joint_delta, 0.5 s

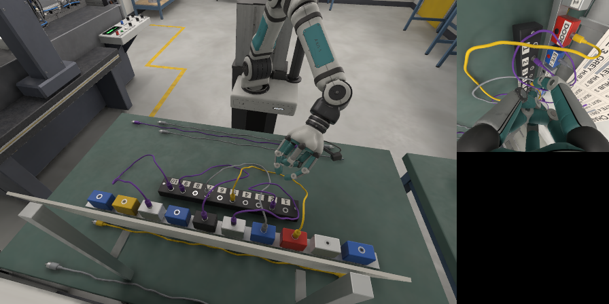R joints -31 17 103 -57 51 121, 653 162 114, 62 -39 -68, 32 -67 67, 25, tips 0 23 110, 14 -4 147, -16 -18 81, -9 11 147, -23 -8 146. Torso joints 510. Base. Camera 1047 88 619, -65 -15 -75, -22 97 0

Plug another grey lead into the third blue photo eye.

R571369626489514143501t500505490i500500500m503502512r500500500l500500500
